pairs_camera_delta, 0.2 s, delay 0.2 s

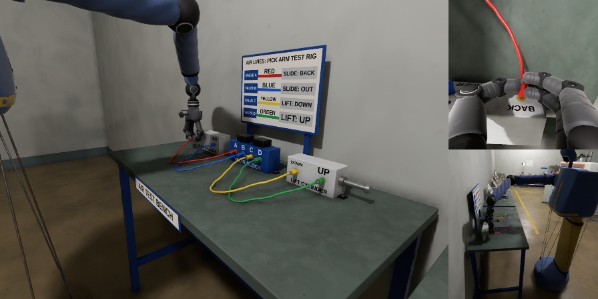R -159 -48 1320, -1 97 26, -61 -21 76, 4, tips 0 -16 159, 15 8 161, -15 12 161. Base. Camera 336, 0 -97 -25

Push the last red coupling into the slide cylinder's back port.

position x=+9 y=-1 z=+7 rotation rx=+0.0 ry=-1.3 rz=-0.6 grip=-4 thumb thumb_x=+0 thumb_y=+20 thumb_z=-13 index index_x=+0 index_y=-17 index_z=-11 middle middle_x=+0 middle_y=-17 middle_z=-10 | base forward=+0 left=+0 turn_left=+0.0
